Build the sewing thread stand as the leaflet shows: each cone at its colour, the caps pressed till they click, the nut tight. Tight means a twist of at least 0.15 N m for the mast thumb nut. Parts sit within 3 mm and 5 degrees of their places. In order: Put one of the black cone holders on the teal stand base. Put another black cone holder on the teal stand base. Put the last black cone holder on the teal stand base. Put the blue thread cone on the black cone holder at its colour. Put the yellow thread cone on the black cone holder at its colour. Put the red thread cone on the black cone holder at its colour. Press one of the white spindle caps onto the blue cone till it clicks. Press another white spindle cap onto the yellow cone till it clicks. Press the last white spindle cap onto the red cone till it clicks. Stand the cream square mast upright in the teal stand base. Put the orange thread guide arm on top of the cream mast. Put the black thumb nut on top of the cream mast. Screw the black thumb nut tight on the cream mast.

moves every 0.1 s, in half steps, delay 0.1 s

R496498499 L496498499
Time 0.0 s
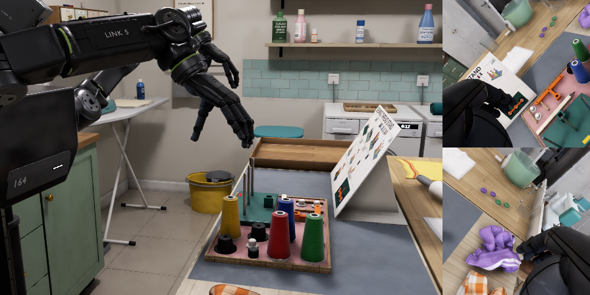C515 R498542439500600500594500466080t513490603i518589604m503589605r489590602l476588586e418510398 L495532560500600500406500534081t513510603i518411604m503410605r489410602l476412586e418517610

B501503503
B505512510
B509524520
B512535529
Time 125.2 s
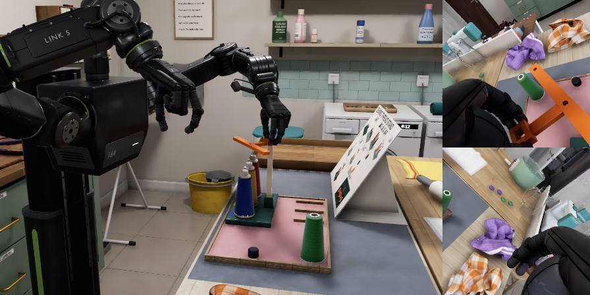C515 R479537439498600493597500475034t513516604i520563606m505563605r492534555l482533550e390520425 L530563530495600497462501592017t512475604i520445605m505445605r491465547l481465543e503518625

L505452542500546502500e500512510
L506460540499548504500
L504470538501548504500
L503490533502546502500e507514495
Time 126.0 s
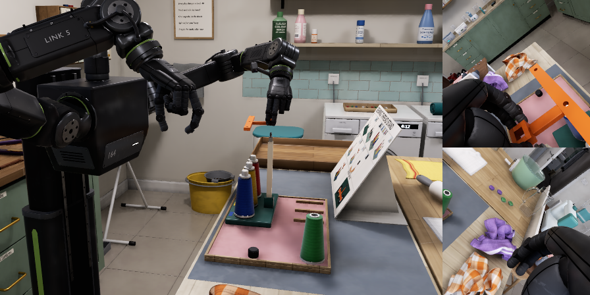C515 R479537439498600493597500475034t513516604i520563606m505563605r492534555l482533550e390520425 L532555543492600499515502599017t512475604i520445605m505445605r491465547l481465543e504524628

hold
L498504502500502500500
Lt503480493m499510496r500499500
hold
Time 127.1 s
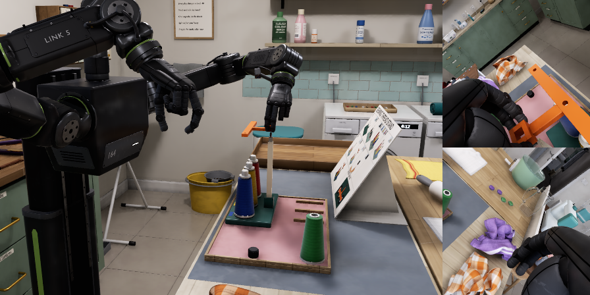C515 R479537439498600493597500475034t513516604i520563606m505563605r492534555l482533550e390520425 L532558543491600501521501598017t512475604i520445605m505445605r491464547l481465543e505526627

hold
hold
L500504502500498500500
L500508502500496500500
L499510504
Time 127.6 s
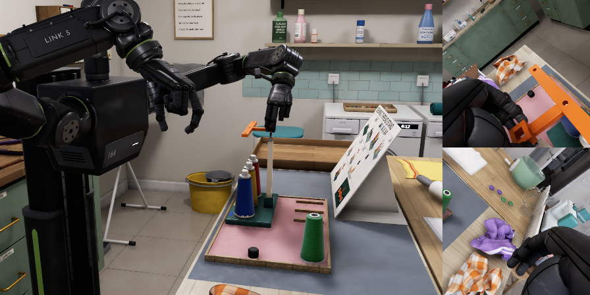C515 R479537439498600493597500475034t513516604i520563606m505563605r492534555l482533550e390520425 L532559543491600501521501598017t512475604i520445605m505445605r491464547l481465543e505526627

L497510503
L498512502
L498512502
L498512502i498511496m500510496
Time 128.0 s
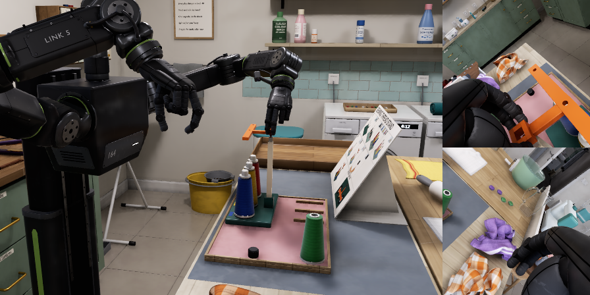C515 R479537439498600493597500475034t513516604i520563606m505563605r492534555l482533550e390520425 L532561543491600500520501598017t512475604i520445605m505445605r491464547l481465543e505526628

L498512502
L498512502
L500512502
L500512502
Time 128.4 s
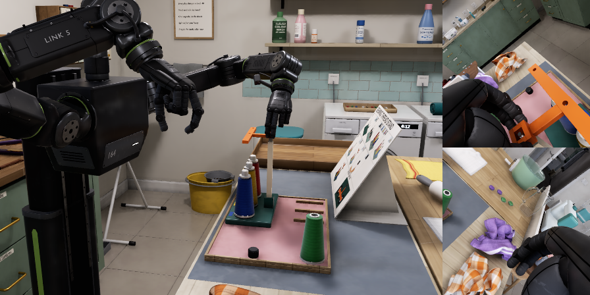C515 R479537439498600493597500475034t513516604i520563606m505563605r492534555l482533550e390520425 L532563543491600501520501598017t512475604i520446605m505445605r491464547l481465543e505528628

L498510502
L498510502
L498510502
hold
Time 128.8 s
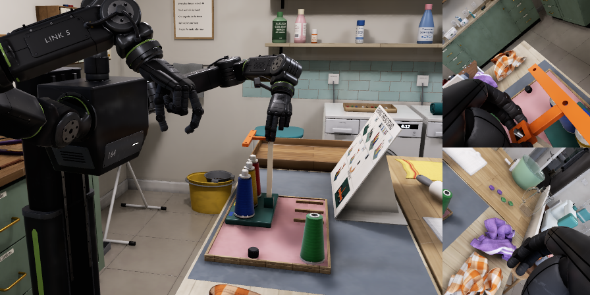C515 R479537439498600493597500475034t513516604i520563606m505563605r492534555l482533550e390520425 L532565543491600501520501598017t512475604i520446605m505445605r491464547l481465543e505528628

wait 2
Lt501490497i499505498m500505498
L498498502t500499500i500501500m500501500
Lt500501500i500499500m500499500
L498492502500498500500t500501500i500498500m500498500
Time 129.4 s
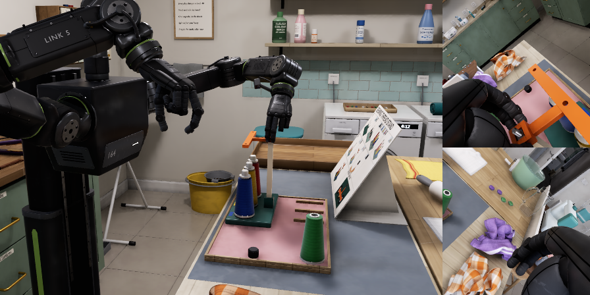C515 R479537439498600493597500475034t513516604i520563606m505563605r492534555l482533550e390520425 L532566543491600501520501598019t512476604i520445605m505445605r491464547l481465543e505529628

L498474502500492500500t500501500i500498500m500498500
L498454500500484498500t500502500i500497500m500497500e492472500
L495434493500474498500t500507500i500494500m500494500r500502502l500501502e488460499
L494426482500466498500i500496500m500495500r500503503l501502503e486454497
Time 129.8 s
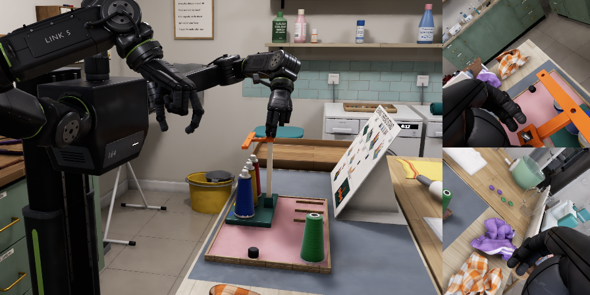C515 R479537439498600493597500475034t513516604i520563606m505563605r492534555l482533550e390520425 L532559542491600500511501599026t512479604i520440605m505440605r491465548l481465543e504525628

L489442467498458498500t501504500i500497500r500500504l500501503e488456491
L487466454498456498500r500500503
L484498443500454498500l500500501
L481520435501456496500r500500502l501500501
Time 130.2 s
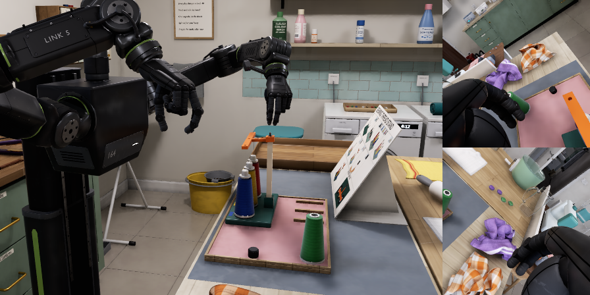C515 R479537439498600493597500475034t513516604i520563606m505563605r492534555l482533550e390520425 L531552536493600498489501599033t513483604i520438605m505437605r491466551l481466546e502519627

L477542427501456496500r500500502
L476554423501456496500l500500501e503458441
L476560421498454498500r500500502l500500501
L477560419498454498500l500500501
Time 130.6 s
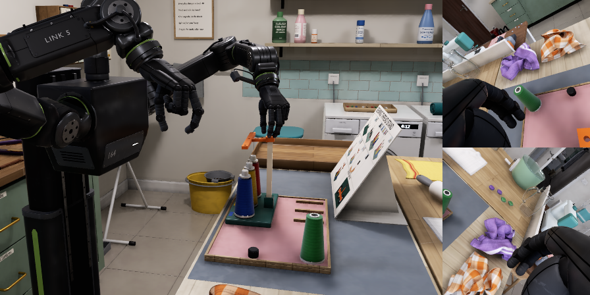C515 R479537439498600492597500475034t513516604i520563606m505563605r492534555l482533550e390520425 L528559523495600498463500593033t513484604i520437605m505437605r491466553l482466547e503513620

L477560419501454496500l500500501
L477560419501456496500r500500501l500500501
L477560419501456496500e486466376
L477560419501454496500l501500501e487482372
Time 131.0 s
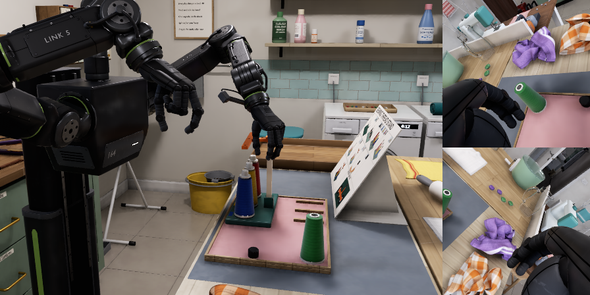C515 R479537439498600492597500475034t513516604i520563606m505563605r492534555l482533550e390520425 L524570509496600498439500579033t513484604i520437605m505437605r491466555l481467549e502505604

L477560419501454496500e495508374
L477562419501454496500e507540383
L479564420500454498500l500501501e514566388
L478568424500454498500e513584392
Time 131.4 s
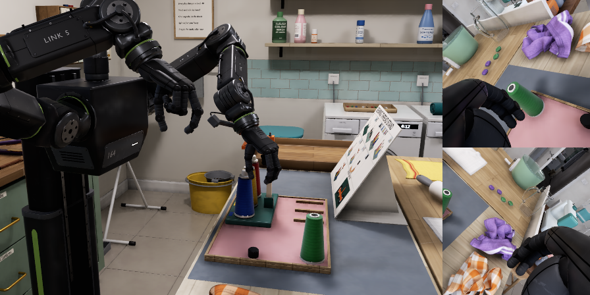C515 R479537439498600493597500475034t513516604i520563606m505563605r492534555l482533550e390520425 L521580495498600498420500560033t513484604i520437605m505437605r491466555l482467549e501505583

L481576428500454498500e507594393
L481586437502454498500e503608402
L484596450502456498500e502624415
L485602464502460498500e502634435
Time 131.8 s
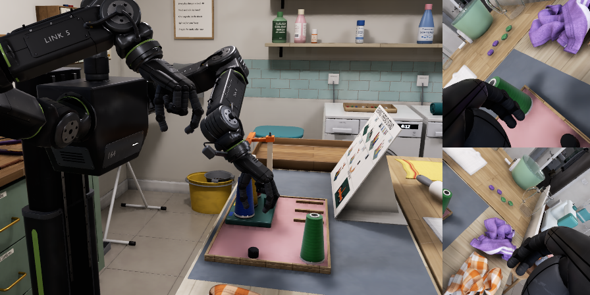C515 R479537439498600492597500475034t513516604i520563606m505563605r492534555l482533550e391520426 L518594482499600499407499536033t513484604i520437605m505437605r491466555l482468550e503520565

L490592481500468498500e500618455
L493572494500476498500e498594473
L498542502500486498500e497556485
L497520503e499530496
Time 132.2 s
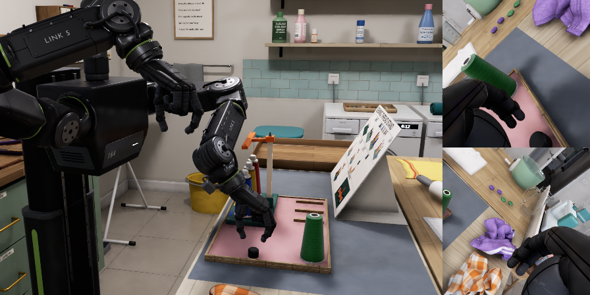C515 R479537439498600493597500475034t513516604i520563606m505563605r492534555l482533550e391520426 L517608478499600500402499518033t513484604i520437605m505437605r491466555l482468550e503540556

hold
hold
hold
L500512500e500522500
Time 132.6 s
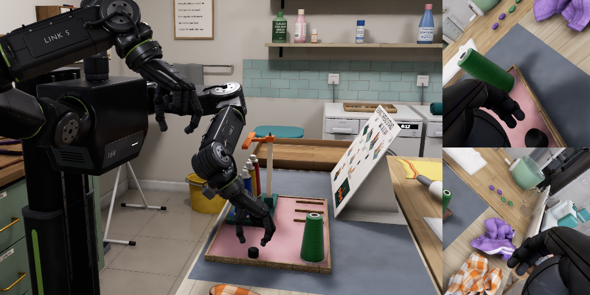C515 R479537439498600493597500475034t513516604i520563606m505563605r492534555l482533550e390520425 L517610478500600500401500517033t513484604i520437605m505437605r491466555l482468550e503543555

Re500500500 L498526500e500538500
L498534500e500548502
L500532502t500497500i500502500m500503500e498542500
L500522502t500492500i500508500m500509500e498534500
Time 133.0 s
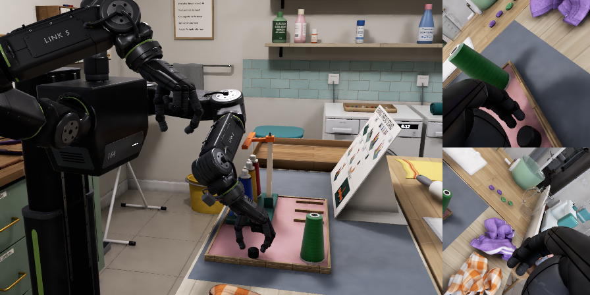C515 R479537439498600493597500475034t513516604i520563606m505563605r492534555l482533550e390520426 L517614478500600501401500517033t513483604i520438605m505437605r491466555l482468550e503548555

L500512502t500489500i500511500m500511500e498524500
Lt500497499i500501500m500501499
Lt501491498i499502499m500503498r500500499l500499499
Lt501485495i499505498m500507497r500500497l501500498
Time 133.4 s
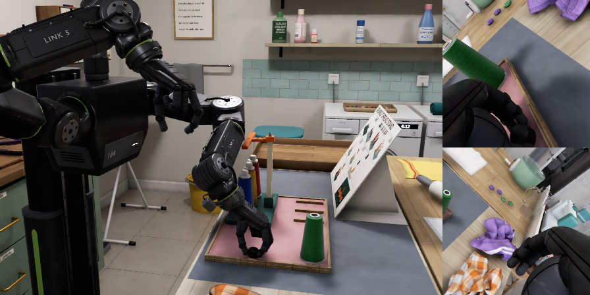C515 R479537439498600493597500475034t513516604i520563606m505563605r492534555l482533550e390520426 L517617478500600500401500517020t513477604i520444605m505444605r491466555l482468550e503553555

Lt501483495i499508498m500510497l501500498
Ll501500498
L499496506t500490497i500505499m500507498r500500498l501500498
L501478516498506500500r500500498
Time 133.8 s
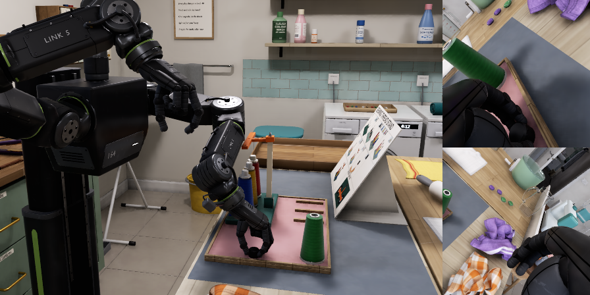C515 R479537439498600493597500475034t513516604i520563606m505563605r492534555l482533550e390520426 L517617478500600500401500517016t513474604i520446605m506445605r492466553l483467548e503553555

L504454529498514500500r500500498l500500498
Re502498500 L509430553500528500500r500500498l500500498e535428565
L515416573500538500500t500488496m499508496r500500498e537396586
L518412586500544500500t501486495i499506498m499509496r500499498l500499498e534392608
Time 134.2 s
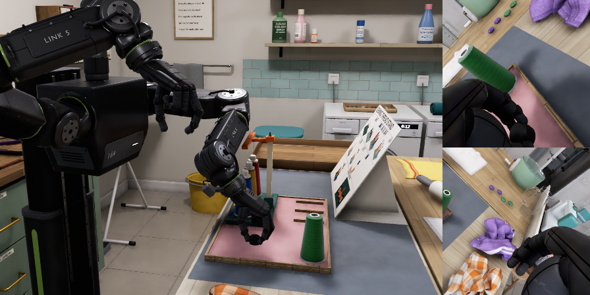C515 R479537439498600493597500475034t513516604i520563606m505563605r492534555l482533550e390520426 L518609483501600500404501527016t513474604i520446605m506445605r492466550l482467545e507548561

L517410592502546502500t501484495i498507498m499510496r500499498e527414620
L517412592502546502500e519434629
L517412592502546502500r500499499l500499499e511452629
L519414590502546502500m500509497e504470632
